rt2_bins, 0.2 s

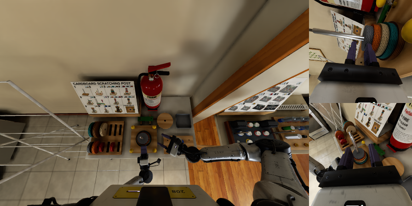R 233 -43 282, 42 86 -28, 90 -44 0, 42. L 182 78 97, 99 12 0, 0 0 -100, 24. Base. Head 0 69. Camera 216 0 912, 36 0 -93, 0 -100 0

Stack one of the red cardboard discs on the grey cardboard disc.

0 128 128 128 128 128 128 141 122 133 140 119 136 136 175 128 128 128 128 128
